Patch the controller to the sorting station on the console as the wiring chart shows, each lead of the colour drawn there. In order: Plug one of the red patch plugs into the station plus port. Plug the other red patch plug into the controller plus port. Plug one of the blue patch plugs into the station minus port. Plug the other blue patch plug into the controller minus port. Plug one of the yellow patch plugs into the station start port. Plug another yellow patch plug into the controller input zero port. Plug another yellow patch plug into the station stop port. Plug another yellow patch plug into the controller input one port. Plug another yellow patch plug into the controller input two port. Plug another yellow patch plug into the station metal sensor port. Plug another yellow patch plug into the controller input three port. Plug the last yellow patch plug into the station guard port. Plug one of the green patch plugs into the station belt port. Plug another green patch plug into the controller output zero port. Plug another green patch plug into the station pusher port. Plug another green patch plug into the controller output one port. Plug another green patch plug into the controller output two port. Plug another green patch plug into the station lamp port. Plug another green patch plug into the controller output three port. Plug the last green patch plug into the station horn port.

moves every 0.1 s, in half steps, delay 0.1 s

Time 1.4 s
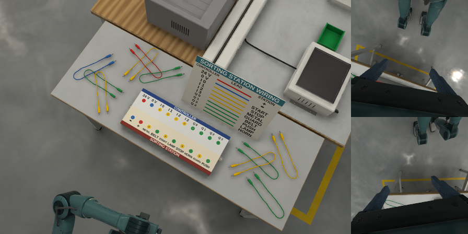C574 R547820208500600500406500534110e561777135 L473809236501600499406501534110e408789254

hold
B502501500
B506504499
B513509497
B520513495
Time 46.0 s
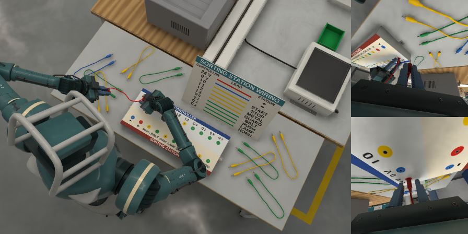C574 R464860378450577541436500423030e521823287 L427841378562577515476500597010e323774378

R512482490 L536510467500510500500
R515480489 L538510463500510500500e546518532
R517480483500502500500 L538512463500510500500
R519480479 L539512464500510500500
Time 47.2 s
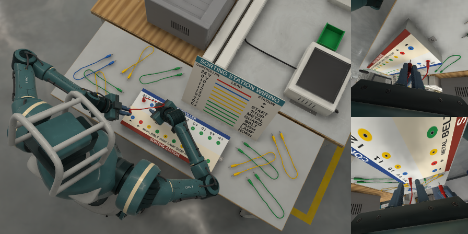C574 R479850362454577545430500429030e534816267 L452848355563577501498500600010e355790392

R536486462499506502500 L522518483e532518501
R537480465499506502500 L516520487e522518498
R538476467502508501500 L512522490
R542472469506508502500 L512524492
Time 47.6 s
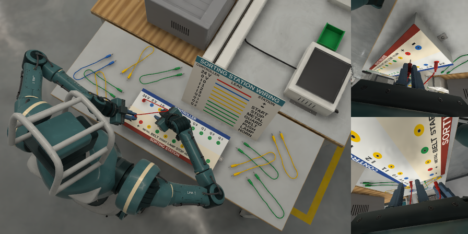C574 R484849354457579544427499431030e537812260 L457852352564577499500500600011e361793392

R501498498500500500500 L499498497500500500500
L492488505
hold
hold
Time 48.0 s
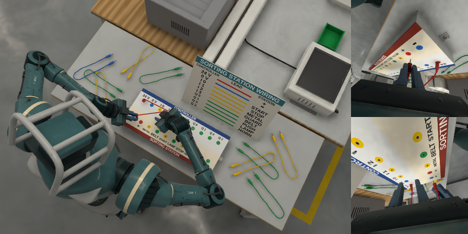C574 R484850354459581542427499431030e536813262 L457852352564577500500500600010e361793392

hold
R507494498502502501500
R508498497499502497500
R506504496495500492500
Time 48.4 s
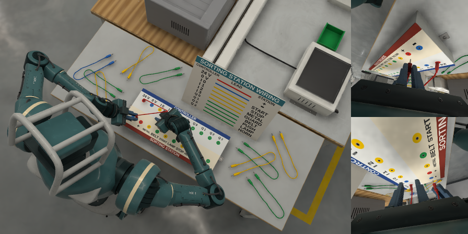C574 R484851353460582541427499431030e536813262 L457852352564577500500500600010e361793392

R505508493489500489500
R505506491487500489500
R504508489486500486500
R506508489484500485500
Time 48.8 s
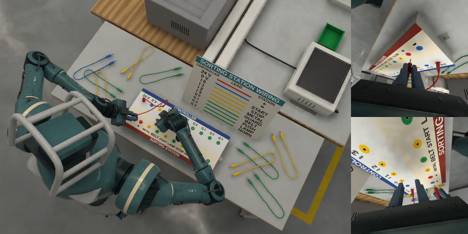C574 R485852352467588535427500431030e536813266 L457852352564577500500500600010e361793392

R509504488484500485500
R512502485484500485500
R513500483484500485500
R515498484482500485500
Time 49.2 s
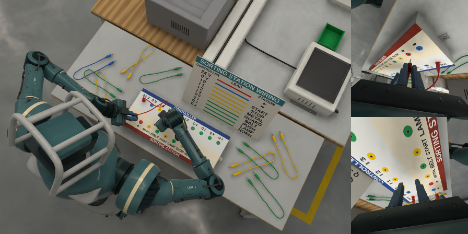C574 R487853349477594524427500431030e536813271 L457852352564577500500500600010e361793392

R515496482482500485500
R515496482482500485500
R515496482482500485500
R515494482482500485500
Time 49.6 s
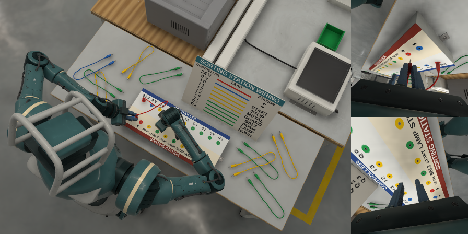C574 R490853346488599512427500431030e537811276 L457852352564577500500500600010e361793392

R515492482484500485500
R515492482484500485500
R515492484484500485500e505484527
R511492487486500486500e507480526
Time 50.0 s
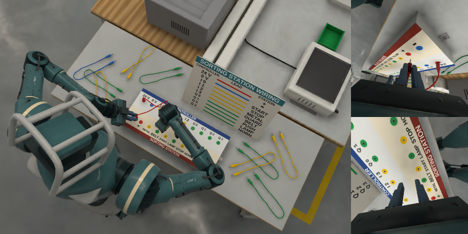C574 R494851341501600498427500432030e537809282 L457852352564577500500500600010e361793392

R510494491489500489500e506482519
R507496494e503490510
hold
R500500500
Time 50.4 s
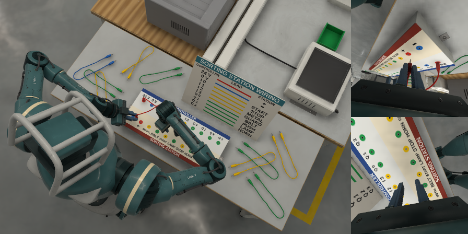C574 R496850340507599492427500431030e538807285 L457852352564577500500500600010e361793392

hold
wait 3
R499502502
hold
R499500502
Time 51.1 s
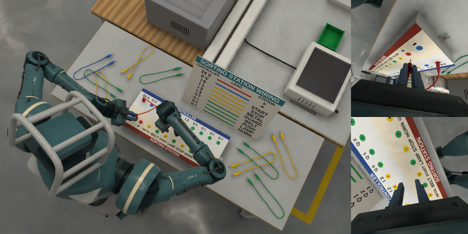C574 R496850340507599492427500432030e538807285 L457852352564577500500500600010e361793392

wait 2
L503504499
L508508497
L514512492
L516516491501500498500
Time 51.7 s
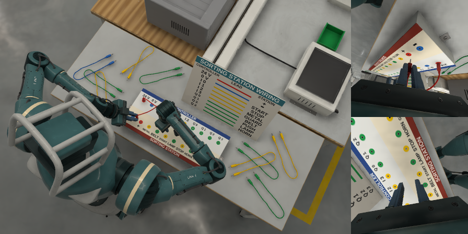C574 R496850340507599492427500432030e537807285 L458853352564577500500500600010e362794392

L514518492501502498500
L508518495
L503514497
L501510498
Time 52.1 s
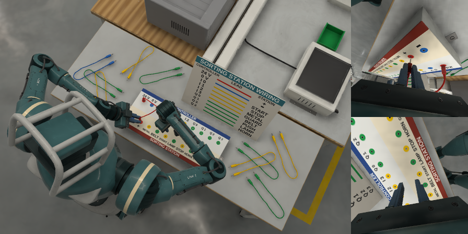C574 R496850340507599492427500432030e537807285 L461857350564577500501500600010e365798391

hold
hold
hold
hold
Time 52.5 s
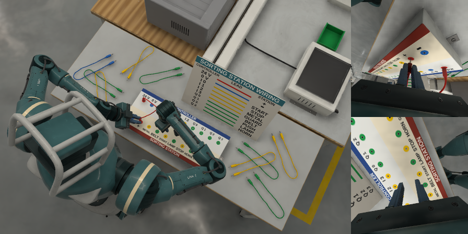C574 R496850340507599492427500432030e537807285 L461858350564577500501500600010e365798391

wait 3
L500504500
L499506502
L500506500
L500506500
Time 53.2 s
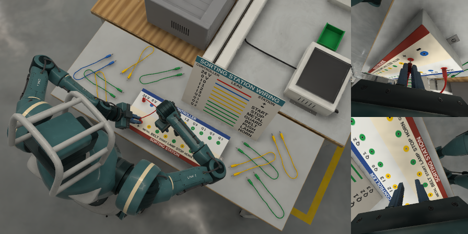C574 R496850340507599492427500432030e537807285 L461858350565576500501500600010e365799390

L498506499
hold
hold
L498504499
L498506499
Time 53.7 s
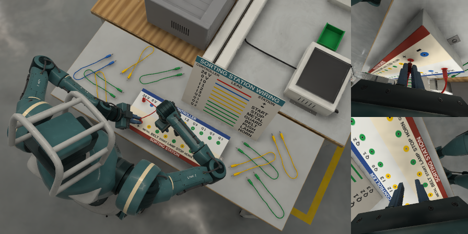C574 R496850340507599492427500432030e537807285 L461859350565576500501499600010e364799390

L497508501
hold
hold
hold
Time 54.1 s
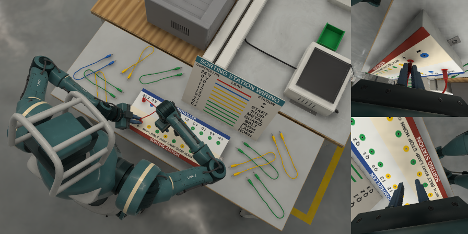C574 R496850340507599492427500432030e537807285 L461860350565576500501500600010e364800390

L497508501
L497512501
L497512501
L497514501
L497516501
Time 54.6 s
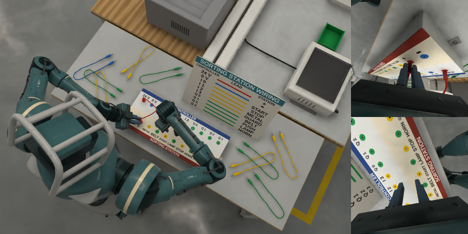C574 R496850340507599492427500432030e537807285 L461860350565576500501499600010e364800390

L497520501
R500500500 L497520501
L497518501
hold
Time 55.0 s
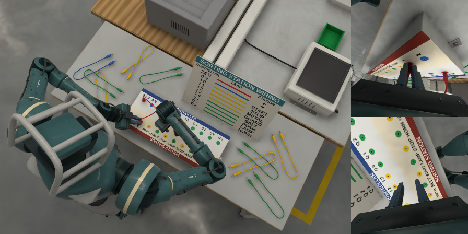C574 R496850340507599492427500431030e537807285 L461862350566575500501499600010e364801389

L499518502499498504500
hold
hold
L499514502
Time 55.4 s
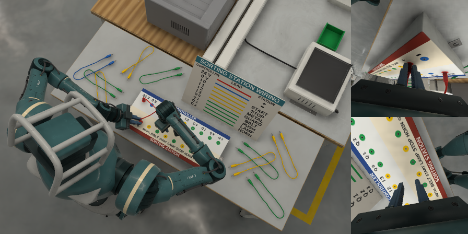C574 R495850340507599492427500431030e537807285 L461862350566575500501500600010e363801389

L500508500e511494504
L500504500
L500500500
L500498500
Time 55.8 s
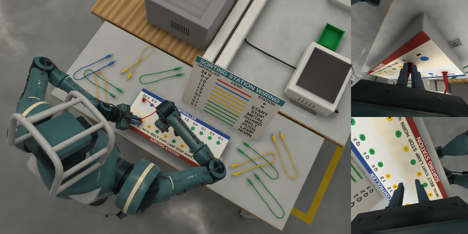C574 R496850340507599492427500432030e537807285 L461861350565576500500500600010e364800390

hold
hold
L500500500500500500519
L499502502
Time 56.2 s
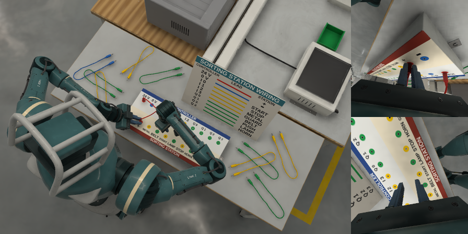C574 R496850340507599492427500432030e537807285 L461861350565576500500500600010e365800390

hold
L498502499
hold
hold
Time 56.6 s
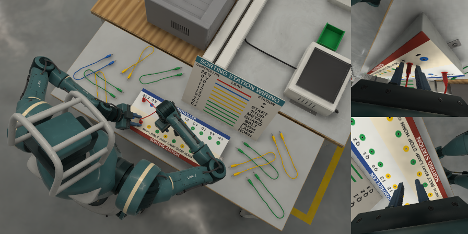C574 R496850340507599492427500432030e537807285 L461862350565576500500500600029e364800390

hold
L496494500
L491488501
L482478502
L473470505
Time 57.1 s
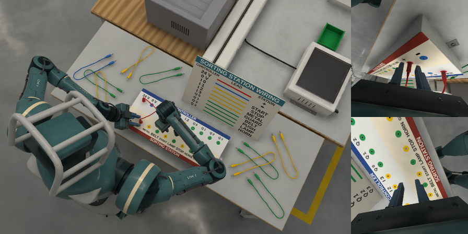C574 R496850340507599492427500432030e537807285 L458859350565576500500500600029e362798390

L465464514500498500500
L458462525501496498500
L457462535501494496500
L455462545500492496500
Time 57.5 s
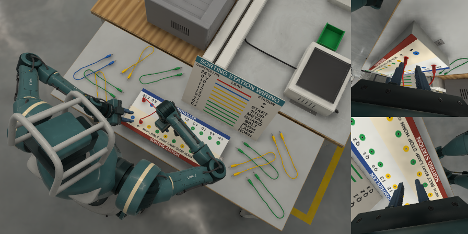C574 R496850340507599492427500432030e537807285 L450851355566575502497500600029e350791390

L451460550500490496500
L450460554500490496500e424442480
L450462554500490496500
L451462556500490496500
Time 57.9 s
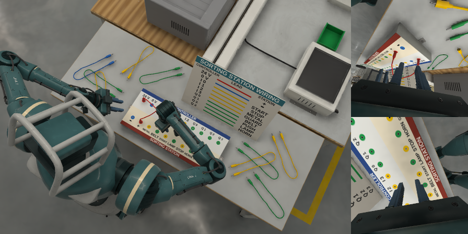C574 R496850340507599492427500432030e537807285 L440843365568573506491500600029e338783387

L450464552501490498500
L454468547501492498500
L467476537499494497500
L480486525
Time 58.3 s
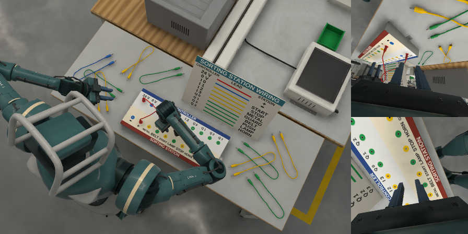C574 R496850340507599492427500432030e537807285 L429836375569572511484500599029e323773378

L491494512
hold
hold
L500500500 B499500501
B491498501
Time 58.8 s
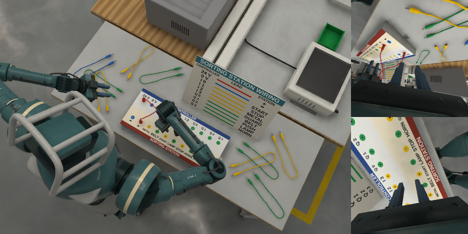C574 R496850340507599492427500432030e537807285 L428834377569572511483501599029e319770374

B477493500
B464490499
L498496493503498499500 B460489500
B467491500
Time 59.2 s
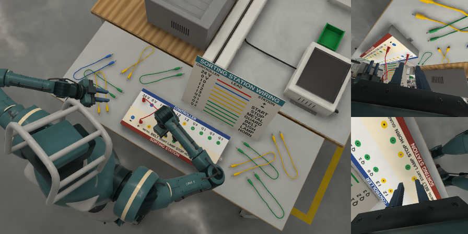C574 R494850332507599492427500431030e535807276 L426835369569572511484501599029e317770366

L500502504500500500500 B483495500
R502502505498500499500
hold
R499502502
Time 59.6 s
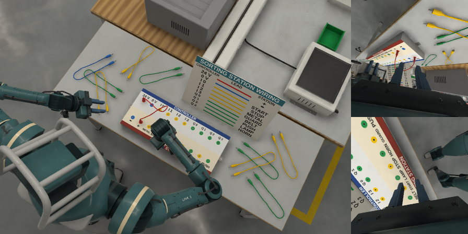C574 R491850322508599492427500431030e533807267 L423834359569571512483500599029e315771356

hold
hold
hold
L499500504499496502504
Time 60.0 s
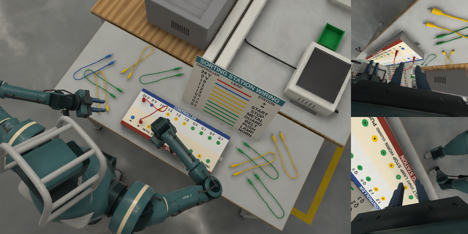C574 R491850323508599492427500431030e533807268 L423834360569571512483500599029e315771357

L499502508499492504500
L497504514498484506500
L494504521496476509497
L493504525496470511500
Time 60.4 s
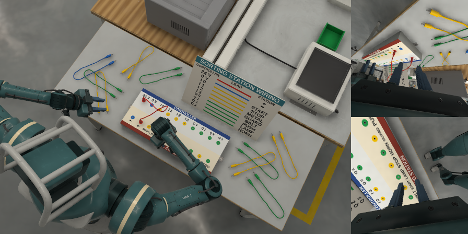C574 R491850323508599492427500431030e533807268 L423835362566573515477501597033e316771358

L492506527496468511500
L491508529495466513500
L491508529493466512500
L492508527493466512500
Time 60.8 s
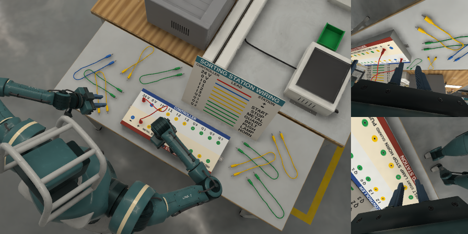C574 R491850323508599492427500431030e533807268 L421836367555579527454501589030e320772361

L493508525493468512500
L493508525491468512500
L492508527492466510500
L493506525490466509500e531498520
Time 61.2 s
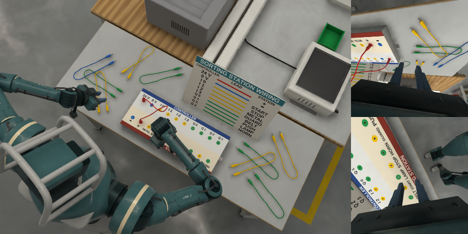C574 R491850323508599492427500431030e533807268 L420838373540585534434501575030e326774366

L493506525490466509500e529496520
L492506527490466509500e528498517
L493508525488468508500
L491506524487468506500
